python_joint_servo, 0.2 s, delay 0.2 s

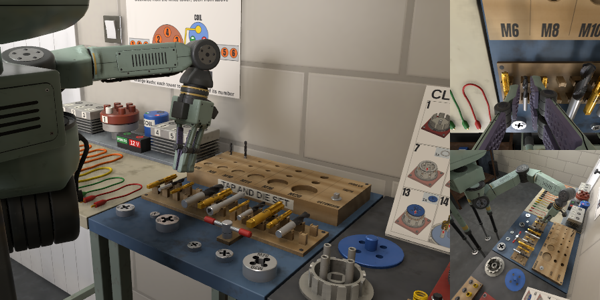R joints -64 107 89 88 66 106 -26, 681 171 70, -28 0 -96, 0 -100 0, 14. Torso joints 618. Base. Camera -40 -521 416, 75 59 -30, 62 -78 1
arm.servo_j([-1.113, 1.873, 1.547, 1.540, 1.143, 1.857, -0.458])
arm.gripper.move(0.014)
torso.move(0.618)
base.move(0.000, 0.000, 0.000)

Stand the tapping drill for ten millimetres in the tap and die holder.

arm.servo_j([-1.062, 1.876, 1.599, 1.476, 1.113, 1.904, -0.439])
torso.move(0.619)
